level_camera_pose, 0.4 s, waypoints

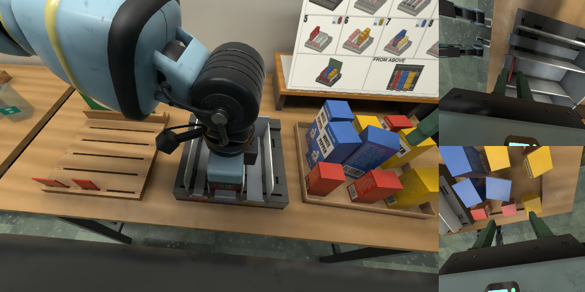R 364 242 186, 0 100 0, 100 0 -9, 70. L 13 334 164, 1 100 0, 9 0 100, 20. Base. Camera 1274, 0 81 58, 100 0 0
R591560297500600500600500491070 L503583291501600500509500600020 B500500500

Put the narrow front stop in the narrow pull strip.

L503580291501600500509500600020
